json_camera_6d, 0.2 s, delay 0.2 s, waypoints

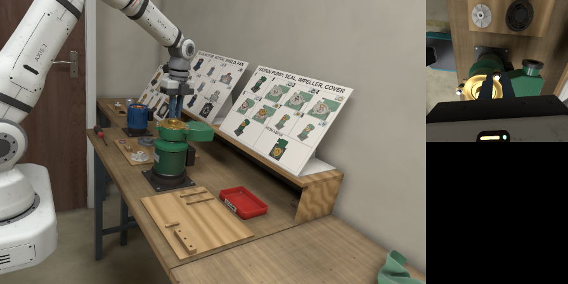R -133 -97 1029, -14 93 33, 74 -13 67, 16. Camera 1292, 14 -93 -35
{"arm": {"position": [-0.133, -0.097, 1.029], "rotation": [-0.663, -0.338, 0.668, 0.735, -0.127, 0.666], "gripper": 0.016}}

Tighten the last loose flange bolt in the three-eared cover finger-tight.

{"arm": {"position": [-0.133, -0.097, 1.029], "rotation": [-0.985, -0.083, -0.151, -0.113, -0.349, 0.930], "gripper": 0.016}}
